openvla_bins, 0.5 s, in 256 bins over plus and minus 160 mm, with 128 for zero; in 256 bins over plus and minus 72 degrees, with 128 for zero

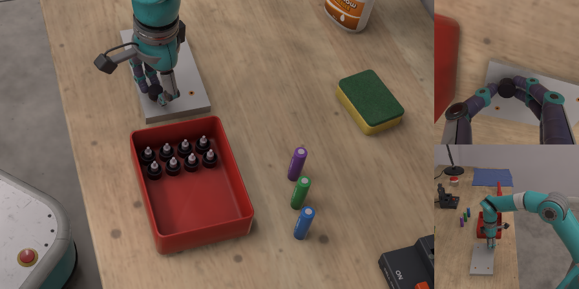R -90 -80 1012, -8 57 82, -59 -69 42, 18, tips 0 -18 122, 10 14 123, -10 15 123. Camera 832, 8 -57 -82

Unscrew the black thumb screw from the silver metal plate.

128 128 128 120 187 213 65 128 127 128 128 131 128 128 131 128
